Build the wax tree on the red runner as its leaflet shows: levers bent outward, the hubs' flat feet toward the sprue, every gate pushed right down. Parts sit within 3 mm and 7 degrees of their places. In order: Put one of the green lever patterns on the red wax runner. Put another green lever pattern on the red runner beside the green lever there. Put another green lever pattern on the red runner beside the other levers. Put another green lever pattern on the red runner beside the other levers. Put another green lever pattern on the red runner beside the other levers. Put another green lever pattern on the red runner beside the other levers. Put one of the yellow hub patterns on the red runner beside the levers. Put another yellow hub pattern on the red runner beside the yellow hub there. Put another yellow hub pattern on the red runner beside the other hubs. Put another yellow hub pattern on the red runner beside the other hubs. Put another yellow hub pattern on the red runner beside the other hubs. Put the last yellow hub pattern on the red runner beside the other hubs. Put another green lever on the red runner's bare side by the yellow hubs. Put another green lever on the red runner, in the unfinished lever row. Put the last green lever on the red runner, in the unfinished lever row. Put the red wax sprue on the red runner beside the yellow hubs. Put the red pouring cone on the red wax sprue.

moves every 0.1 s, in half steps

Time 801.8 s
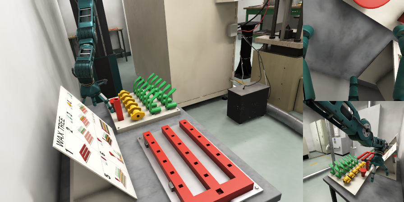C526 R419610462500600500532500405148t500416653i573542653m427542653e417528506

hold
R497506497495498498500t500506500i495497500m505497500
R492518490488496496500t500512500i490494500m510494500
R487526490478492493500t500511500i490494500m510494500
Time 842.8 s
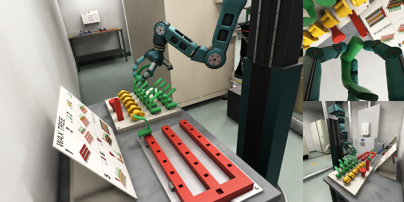C526 R477578472430564469459428444036t500477653i524514655m476514655e564562466

R472504378463546504500
R474504377464546501500
R476504378465546499500
R481502379466548494500
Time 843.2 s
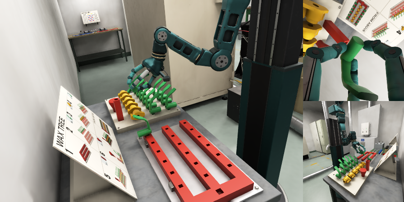C526 R473579450422558478447419474036t500477653i524514655m476514655e566563459

R483502378466550490500
R487502378467550487500
R492504381468550483500
R498504385470552477500
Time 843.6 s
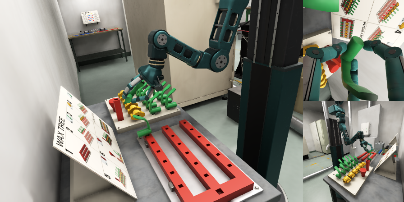C526 R470580423423563495437425519036t500477653i524514655m476514655e560561451

R503504392471554470500
R508508400472554466500
R514514415475554463500
R519522433478552461500
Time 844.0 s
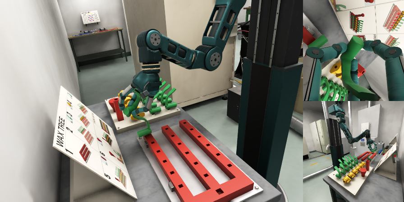C526 R473582404441580509436447556035t500477653i524514655m476514655e549555439

R524532450481552456500
R526544468482550453500
R528556485483550451500
R530564499484550453500
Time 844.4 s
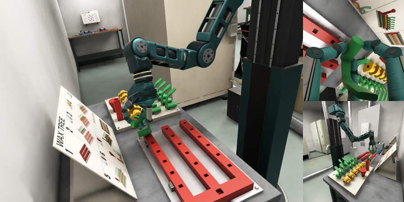C526 R479593398476596515449474582035t500477653i524514655m476514655e541549435

R529568508485544456500
R527566513487536462500
R518554512492524475500
R507540508496512489500
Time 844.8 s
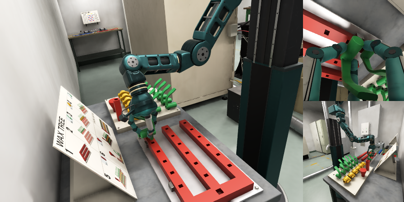C526 R484605400501599511465491593035t500478653i524514655m476514655e538548437

R503522503499504496500
hold
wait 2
R500500500
R499502498
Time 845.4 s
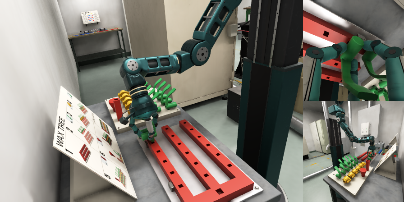C526 R485607400502599510466491594035t500478653i524514655m476514655e538548438

R499506498
R499508498
R500510500
R500512500
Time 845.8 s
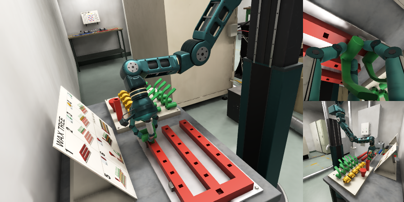C526 R485609400502599510466491594035t500478653i524514655m476514655e538547438

R500512500
R500512500
R500512500
R500512500
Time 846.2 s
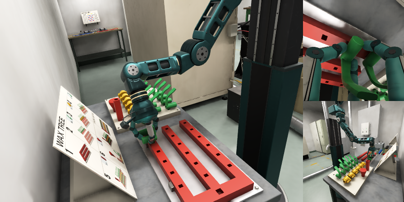C526 R485611400502599510466491594035t500478653i524514655m476514655e537547438

hold
R500502500
R500502500
hold
Rt500514494i494497498m506497498
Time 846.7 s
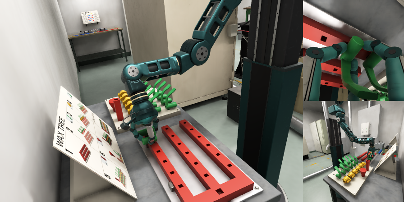C526 R485612400502599510466491594035t500478653i524514655m477514655e537547437

Rt500506498i498499499m502499499
Rt500499500i501500500m499500500
Rt500499500i501501500
R499502503t500499500i502501500m498501500
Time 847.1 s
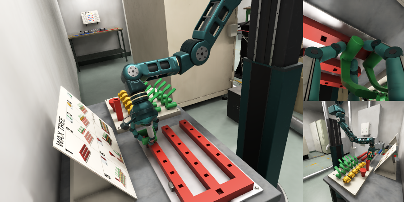C526 R484612400502599510466491593038t500475654i525515655m476514655e537547437

Rt500499500i503501500m497502500
Rt500496500i504502500m495503500
Rt500491499i506504499m494504499
Rt500493498i503502498m497502498
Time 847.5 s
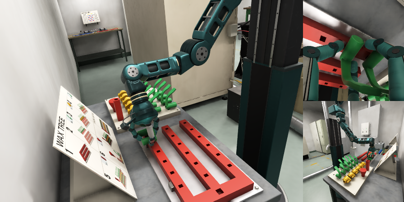C526 R484613400502599510466491594047t500471654i529517654m472516654e537547438

Rt500497499i499500498m500500498
R500496500501500502500
R500482500501498502500
R497466499500494504500m501499500
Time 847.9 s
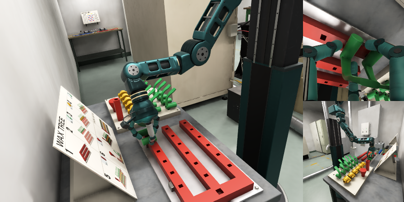C526 R484610400501599510465491593049t500468653i529517652m471517653e538548438

R493446494499486513500
R493432492500478522500
R489428494499472526500
R487434499500470528500
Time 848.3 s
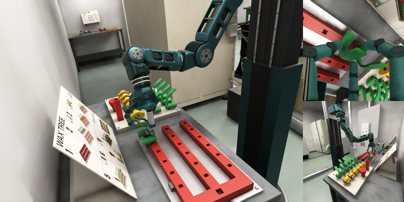C526 R482598399487599509454486588048t500468653i528516652m472516653e541550438

R484446504501472525500
R484458508500476523500
R479464512500476523500
R475466518502472527500
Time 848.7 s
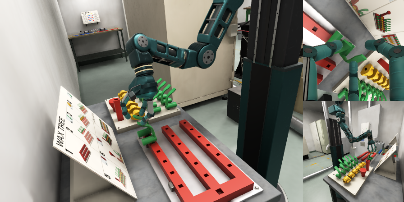C526 R477587401465594504440475576048t500468653i528516652m472516653e543551439

R468466529505464535500
R463470542507458540500
R460476556508452544500
R460486569512450542500
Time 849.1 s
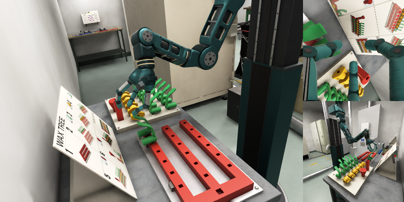C526 R469581410440580493430453554048t500468653i528516652m472516653e546554444

R466494578515446539500
R472500582519446538500
R482504586522444534500
R490508592524444529500
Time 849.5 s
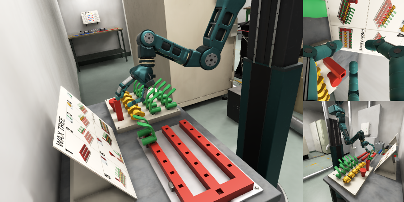C526 R464581427428565476431430518048t500468653i528516652m472516653e552558453

R500510594525444525500
R507512596528444521500
R514510597529444521500
R519508598532444517500
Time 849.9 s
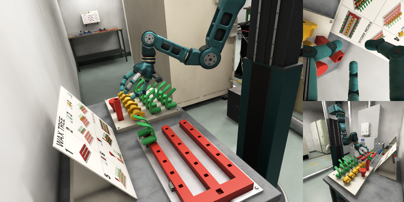C526 R465583444430560461441421483048t500468653i528516652m472516653e556560461

R528508599533444513500
R532506599534444510500
R538504599536444510500
R540504598537446507500
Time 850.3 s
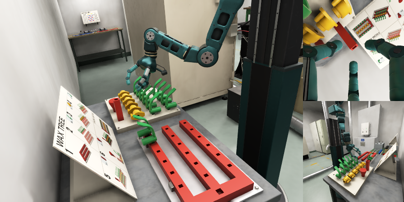C526 R473585467445567450466427441048t500468653i528516652m472516653e557560467

R545502594539446506500
R546502591540446504500
R549502588544446502500
R550502586545446500500
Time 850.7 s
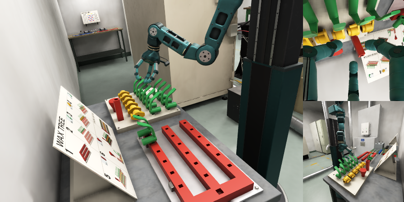C526 R483585487462580453496448415048t500468653i528516652m472516653e557559472

R553504580546446497500
R550506575544448498500
R546508564542454497500
R539508551536462494500
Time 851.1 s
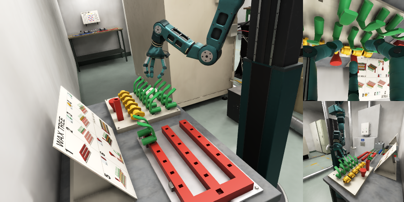C526 R494587502478592469526475407048t500468653i528516652m472516653e561560474

R526506533526472496500
R514504520516482498500
R507502508508492499500
hold
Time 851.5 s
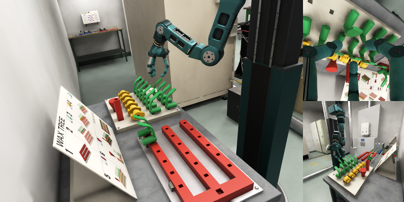C526 R497588506483596477537484408048t500468653i528516652m472516653e563561473

R500500500
hold
R500502500
R500512500e500512500
R500528500e500528500
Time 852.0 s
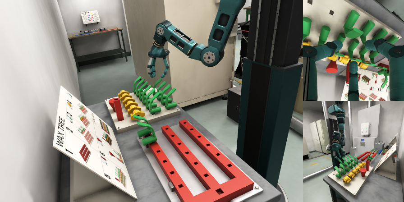C526 R497590506483596477536484408048t500468653i528516652m472516653e563562473

R500544500e500542500
R499552498e503546497
R499552498e503546497
R500548500e502544499
